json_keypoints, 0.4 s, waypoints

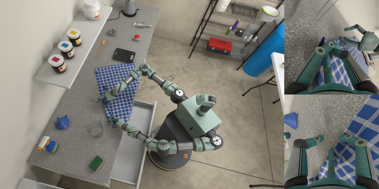R 563 -578 934, 67 -19 -72, -69 20 -69, 47, tips 0 -32 147, 28 15 146, -28 15 147. L 561 -396 941, 34 -89 -31, -5 -35 94, 16, tips 0 -10 140, 3 17 141, 20 -7 136. Camera 765 154 2348, -34 -38 -86, -84 53 10
{"right": {"points": [483.4, -555.4, 1020.3, 586.6, -584.8, 956.9, 539.9, -571.5, 910.4], "thumb": [0.0, -31.9, 146.5], "index": [27.5, 14.9, 146.2], "middle": [-28.0, 14.9, 146.5]}, "left": {"points": [520.0, -290.0, 978.0, 560.2, -402.7, 957.9, 562.1, -390.2, 924.1], "thumb": [0.0, -9.5, 140.1], "index": [3.5, 16.8, 141.4], "middle": [20.3, -6.9, 136.3]}}

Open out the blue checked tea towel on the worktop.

{"right": {"points": [481.0, -555.9, 1016.1, 581.5, -582.6, 949.6, 541.5, -571.7, 909.6], "thumb": [0.0, -26.9, 146.5], "index": [23.2, 13.6, 146.3], "middle": [-23.0, 14.0, 146.5]}, "left": {"points": [520.2, -290.6, 977.8, 559.8, -408.3, 970.9, 563.6, -385.4, 910.1], "thumb": [0.0, -22.8, 127.9], "index": [-30.9, 17.3, 114.8], "middle": [30.3, 17.2, 116.8]}}
